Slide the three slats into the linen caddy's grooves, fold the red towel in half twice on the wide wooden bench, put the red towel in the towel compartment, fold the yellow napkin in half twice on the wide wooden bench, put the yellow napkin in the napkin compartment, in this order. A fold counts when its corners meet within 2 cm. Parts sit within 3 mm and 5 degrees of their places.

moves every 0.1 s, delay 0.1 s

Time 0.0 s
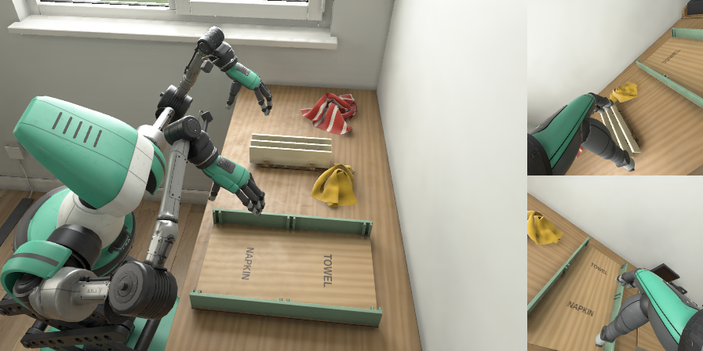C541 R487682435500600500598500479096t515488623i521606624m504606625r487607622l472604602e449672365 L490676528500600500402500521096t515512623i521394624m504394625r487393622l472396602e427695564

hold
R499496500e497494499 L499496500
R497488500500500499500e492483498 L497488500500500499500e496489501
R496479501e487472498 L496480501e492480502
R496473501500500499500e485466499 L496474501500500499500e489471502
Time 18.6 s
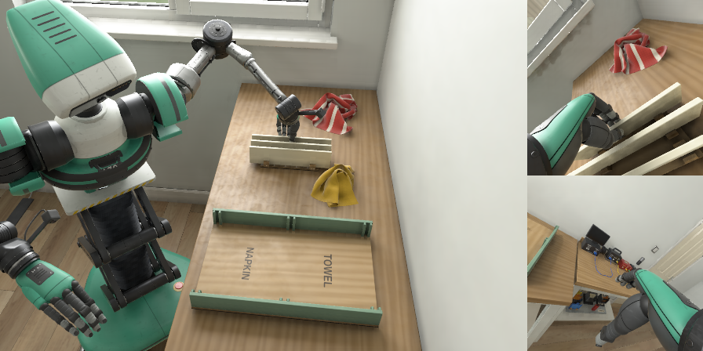C541 R415694366533592480579461453096t515488623i521606624m504606625r487607622l472604602e296668402 L527727559500600500491500400002t515462624i523445625m504444625r487445622l472445610e464648585

Lt506460477m501511494r501506497l501504499
L500498500
L500496500i500521490
L500493500r501504498
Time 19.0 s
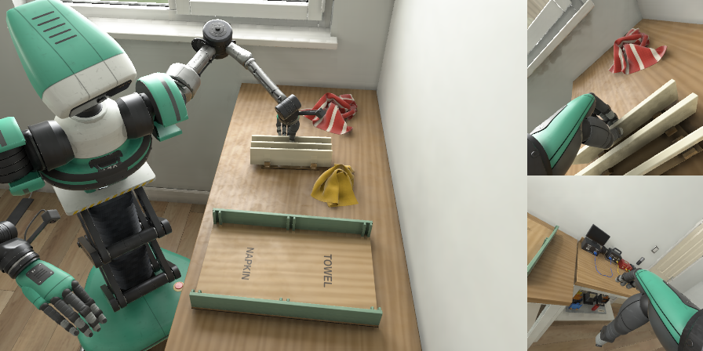C541 R415694366533592480579461453096t515488623i521606624m504606625r487607622l472604602e296668402 L527727559500600500491500400001t516461624i520444625m504445625r488446621l472448609e464648585

L500490500
L500488500
L500487500
L500489500t503461478i497522489r500503499
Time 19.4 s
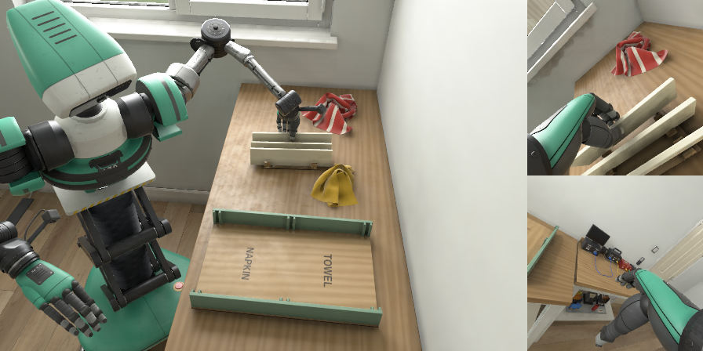C541 R415694366533592480579461453096t515488623i521606624m504606625r487607622l472604602e296668402 L527722559500600500491500400001t517461624i523444625m504445625r488446621l473448609e462647586

L500492501
L500492501
L500488501
L500479500t502463479i499525488
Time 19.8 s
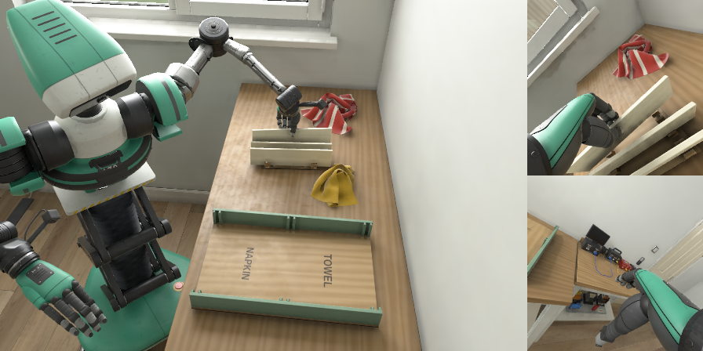C541 R415694366533592480579461453096t515488623i521606624m504606625r487607622l472604602e296668402 L527718559500600500491500400001t517460624i521443626m504445625r488447621l473449609e461646586

L500467500
L502463494500502500500
L506469482500506500500e504488493
L510481470500510500500e513482485
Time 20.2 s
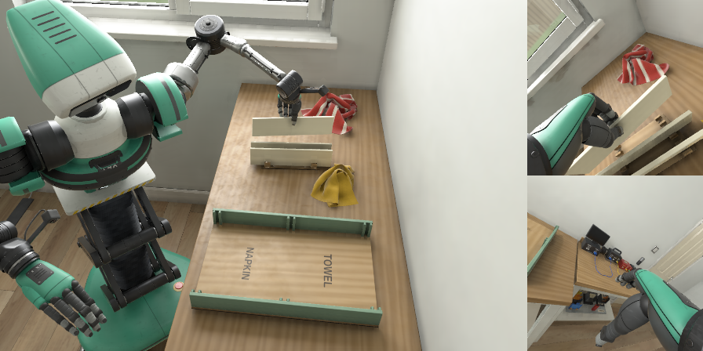C541 R414693366533592480579461453096t515488623i521606624m504606625r487607622l472604602e296668402 L528703554500600500485500401001t517460624i520443626m504445625r488447621l473449609e460643585

L513492462500513500500e519483481
L514498458500514500500e522491481
L515499458500514500500t501464479l500499500
L515498458500514500500
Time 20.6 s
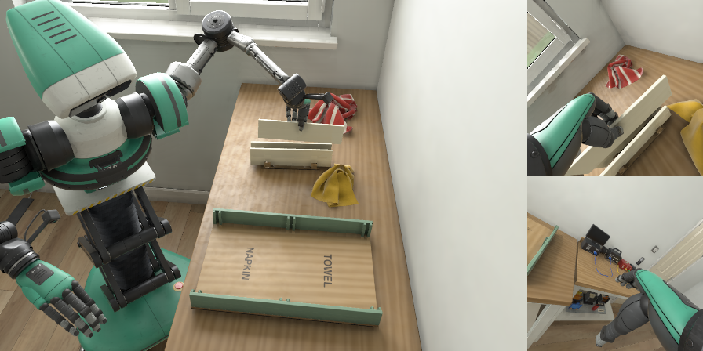C541 R415694366533592480579461453096t515488623i521606624m504606625r487607622l472604602e296668402 L535702536500600501465501406001t517460624i520443626m504445625r488447621l473449609e470640577

L514498459499515500500e525507485
L513500459499515500500e522504483
L513500459499514499500
L514502458500514499500e522508480
